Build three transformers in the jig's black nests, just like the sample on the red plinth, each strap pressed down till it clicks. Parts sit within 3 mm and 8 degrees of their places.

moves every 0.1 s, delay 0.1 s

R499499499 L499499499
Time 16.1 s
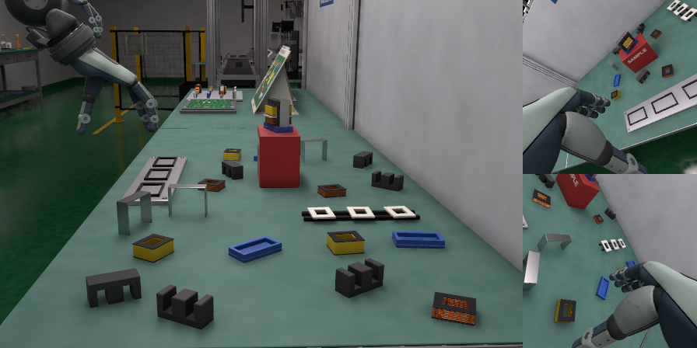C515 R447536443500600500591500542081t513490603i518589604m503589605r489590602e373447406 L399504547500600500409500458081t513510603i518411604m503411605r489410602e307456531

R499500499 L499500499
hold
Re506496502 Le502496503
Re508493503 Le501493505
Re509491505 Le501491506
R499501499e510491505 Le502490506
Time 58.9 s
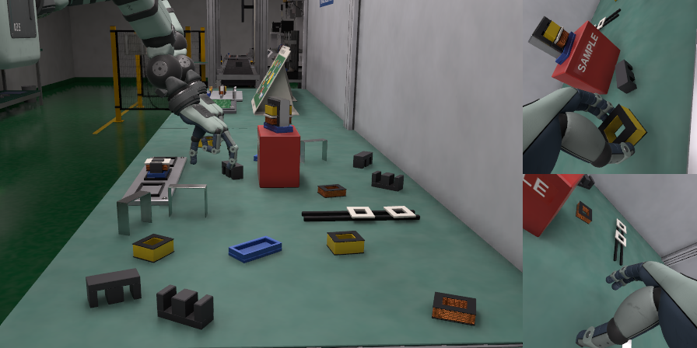C515 R478565507499600498593500464070t513498604i520581606m506581605r492533555e434466479 L465569586500600500419500559037t513486604i520436605m505436605r491465548e415466634

R525504442501515500500e497511474 L478487468500524500500
R520504440500515500500e496512475 L477486469500524501500
R517503437500515499500 L476487468500524501500
R515503436500514499500 L476487467500524500500
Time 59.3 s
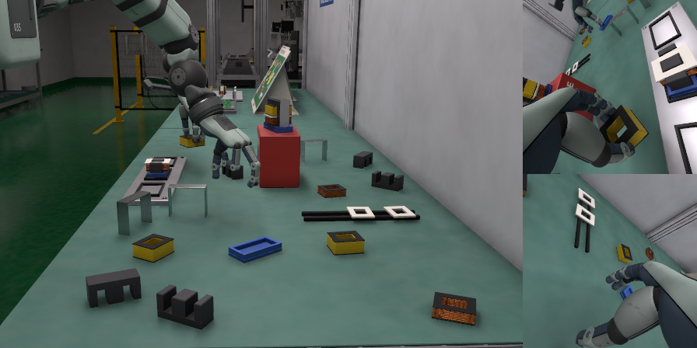C515 R489567483499600499583501444070t513498604i520581606m506581605r492533555e432470468 L456565573500600500444500583037t513486604i520436605m505436605r491464547e416462630

R514504437500513499500 L474488466499524500500
R513505441500511499500 L473492465499524500500
R511508449500510500500 L473499465500523500500
R508514463500508500500 L480510473500518500500
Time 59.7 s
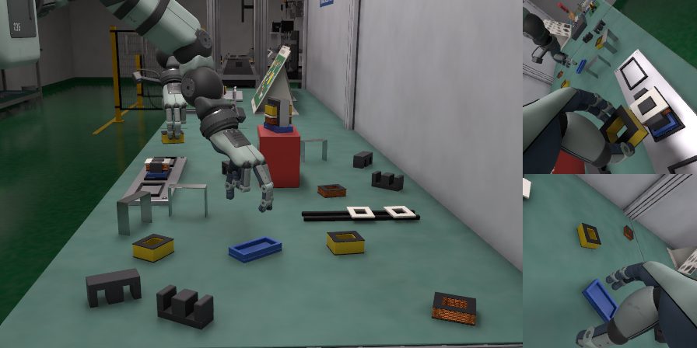C515 R496569457500600500571500430070t513498604i520581606m506581605r492533555e430474459 L446560559500600500476500597037t513486604i520436605m505436605r491464547e419458622

R505520476500506499500 L488517484500512500500
R501519489 L494517494500506500500
R499513499 L497511499
R498506502 L498505501
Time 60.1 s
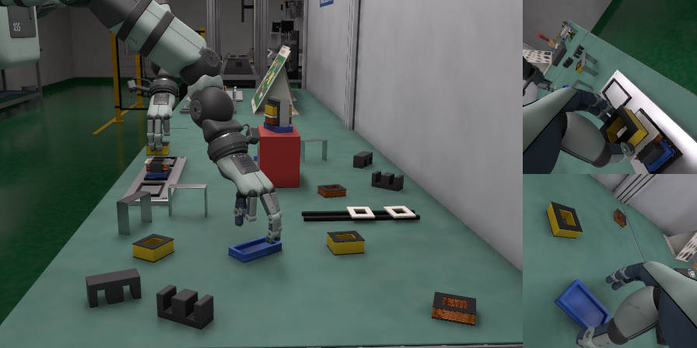C515 R499577445500600500565501424070t513498604i520581606m506581605r492533555e431482459 L440566550500600500495500600037t513486604i520436605m505436605r491464547e423462615

hold
hold
hold
hold
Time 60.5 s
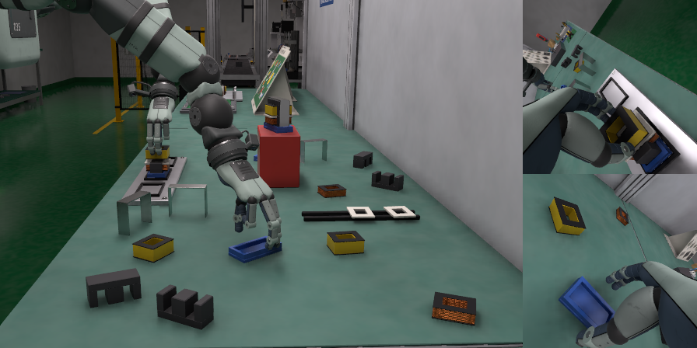C515 R499579445500600500565500424070t513498604i520581606m506581605r492533555e431484460 L440568550500600500495500600037t513486604i520436605m505436605r491464547e424463614

hold
hold
R498498502
hold
hold
